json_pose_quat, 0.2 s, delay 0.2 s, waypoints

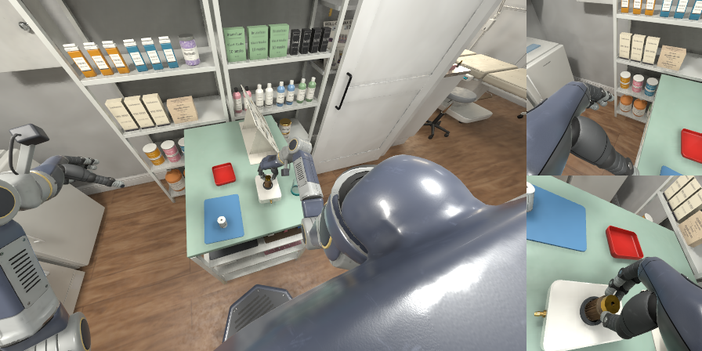R 485 -361 109, 0 -1 -100, 81 59 -1, 20, tips 15 28 124, 24 63 125, 6 64 125, -10 43 56, -22 41 51. L 560 113 411, 24 -54 -81, -93 -35 -4, 96, tips 15 12 123, 21 -106 124, 4 -106 125, -13 -107 122, -28 -104 102. Base. Head -36 52. Camera 94 -45 760, 50 -37 -79, -59 -81 0
{"right": {"position": [0.485, -0.361, 0.109], "rotation": [0.002, 0.451, 0.892, -0.005], "gripper": 0.020, "thumb": [0.015, 0.028, 0.124], "index": [0.024, 0.063, 0.125], "middle": [0.006, 0.064, 0.125], "ring": [-0.010, 0.043, 0.056], "little": [-0.022, 0.041, 0.051]}, "left": {"position": [0.560, 0.113, 0.411], "rotation": [0.159, 0.779, -0.546, 0.263], "gripper": 0.096, "thumb": [0.015, 0.012, 0.123], "index": [0.021, -0.106, 0.124], "middle": [0.004, -0.106, 0.125], "ring": [-0.013, -0.107, 0.122], "little": [-0.028, -0.104, 0.102]}, "base": [0.000, 0.000, 0.000], "head": [-0.634, 0.902]}

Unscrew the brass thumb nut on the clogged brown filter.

{"right": {"position": [0.484, -0.362, 0.108], "rotation": [-0.003, 0.039, 0.999, -0.002], "gripper": 0.005, "thumb": [0.016, 0.044, 0.119], "index": [0.023, 0.057, 0.123], "middle": [0.006, 0.055, 0.122], "ring": [-0.010, 0.044, 0.055], "little": [-0.021, 0.041, 0.052]}, "base": [0.000, 0.000, 0.001], "head": [-0.633, 0.884]}
